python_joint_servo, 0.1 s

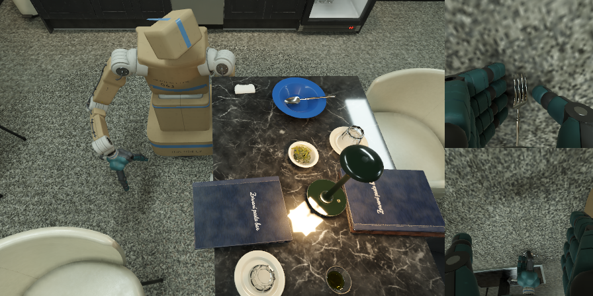R joints 22 40 118 53 -94 -139, 499 -271 283, 9 29 -95, -97 25 -1, 156, tips 0 -96 181, 43 93 184, 14 93 184, -14 93 184, -43 93 184. L joints 41 6 62 6 -75 75, 561 193 29, -2 -2 -100, -41 -91 2, 43, tips 0 36 180, 43 -32 184, 14 -32 184, -14 -32 184, -43 -32 184. Torso joints 20. Camera 1158 179 1630, -51 4 -86, 3 100 2
right.servo_j([0.382, 0.702, 2.057, 0.929, -1.634, -2.430])
right.gripper.move(0.156)
right.move_thumb(0.000, -0.096, 0.181)
right.move_index(0.043, 0.093, 0.184)
right.move_middle(0.014, 0.093, 0.184)
right.move_ring(-0.014, 0.093, 0.184)
right.move_little(-0.043, 0.093, 0.184)
left.servo_j([0.717, 0.102, 1.081, 0.098, -1.312, 1.304])
left.gripper.move(0.043)
left.move_thumb(0.000, 0.036, 0.180)
left.move_index(0.043, -0.032, 0.184)
left.move_middle(0.014, -0.032, 0.184)
left.move_ring(-0.014, -0.032, 0.184)
left.move_little(-0.043, -0.032, 0.184)
torso.move(0.020)

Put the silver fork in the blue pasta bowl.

left.servo_j([0.727, 0.118, 1.059, 0.144, -1.310, 1.282])
left.gripper.move(0.042)
